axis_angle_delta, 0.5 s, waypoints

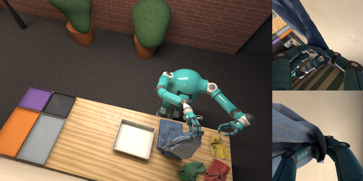R 683 -66 1627, 93 25 28, -29 0 96, 1, tips 0 -9 143, 12 9 148, -12 9 149. L 565 183 1463, 61 -79 -6, 58 39 72, 39, tips 0 29 146, 12 -28 147, -12 -28 147. Base. Camera 957 -406 2483, -48 -7 -87, -23 97 5

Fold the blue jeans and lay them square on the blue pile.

right position: -0.1 0.0 0.1; rotation: 0.08 -0.99 -0.08 0.3; gripper: 0.0; thumb: 0.0 2.3 -1.2; index: 0.0 -2.3 -1.3; middle: 0.0 -2.4 -1.3
left position: -3.3 -0.5 -10.4; rotation: 0.93 -0.27 -0.25 20.6; gripper: 3.9; thumb: 0.0 0.0 0.0; index: 0.0 -0.1 0.0; middle: 0.0 -0.1 0.0
base: 0.0 0.0 0.0
